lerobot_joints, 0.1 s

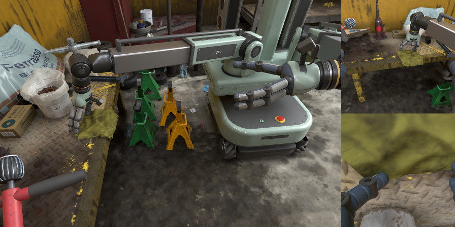R joints 68 97 271 -10 -84 -50, 290 -873 469, -7 -27 -96, 95 -31 2, 77, tips 0 -20 146, 12 74 147, -12 74 147. L joints -29 106 244 76 -81 19, 540 -370 759, -27 -95 -18, -96 28 0, 126, tips 0 75 145, 12 -74 147, -12 -74 147. Torso joints 106. Camera 916 -546 1024, -73 3 -68, 8 100 -4
{"right_j1.pos": 68.0, "right_j2.pos": 97.4, "right_j3.pos": 271.4, "right_j4.pos": -9.6, "right_j5.pos": -84.0, "right_j6.pos": -50.1, "right_grip.pos": 61, "right_thumb_x.pos": 0.0, "right_thumb_y.pos": -20.4, "right_thumb_z.pos": 145.7, "right_index_x.pos": 11.5, "right_index_y.pos": 73.7, "right_index_z.pos": 146.6, "right_middle_x.pos": -11.5, "right_middle_y.pos": 74.2, "right_middle_z.pos": 146.7, "left_j1.pos": -29.0, "left_j2.pos": 106.4, "left_j3.pos": 243.6, "left_j4.pos": 76.5, "left_j5.pos": -80.8, "left_j6.pos": 18.6, "left_grip.pos": 100, "left_thumb_x.pos": 0.0, "left_thumb_y.pos": 75.1, "left_thumb_z.pos": 145.5, "left_index_x.pos": 11.5, "left_index_y.pos": -74.1, "left_index_z.pos": 146.5, "left_middle_x.pos": -11.5, "left_middle_y.pos": -74.1, "left_middle_z.pos": 146.5, "t1.pos": 106.0}

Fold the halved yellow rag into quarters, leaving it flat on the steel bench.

{"right_j1.pos": 68.0, "right_j2.pos": 97.0, "right_j3.pos": 270.5, "right_j4.pos": -9.7, "right_j5.pos": -83.7, "right_j6.pos": -50.0, "right_grip.pos": 61, "right_thumb_x.pos": 0.0, "right_thumb_y.pos": -20.3, "right_thumb_z.pos": 145.7, "right_index_x.pos": 11.5, "right_index_y.pos": 73.6, "right_index_z.pos": 146.7, "right_middle_x.pos": -11.5, "right_middle_y.pos": 73.3, "right_middle_z.pos": 146.7, "left_j1.pos": -29.0, "left_j2.pos": 106.4, "left_j3.pos": 243.8, "left_j4.pos": 76.5, "left_j5.pos": -80.8, "left_j6.pos": 18.6, "left_grip.pos": 100, "left_thumb_x.pos": 0.0, "left_thumb_y.pos": 75.2, "left_thumb_z.pos": 145.4, "left_index_x.pos": 11.5, "left_index_y.pos": -74.1, "left_index_z.pos": 146.5, "left_middle_x.pos": -11.5, "left_middle_y.pos": -74.1, "left_middle_z.pos": 146.5, "t1.pos": 106.0}
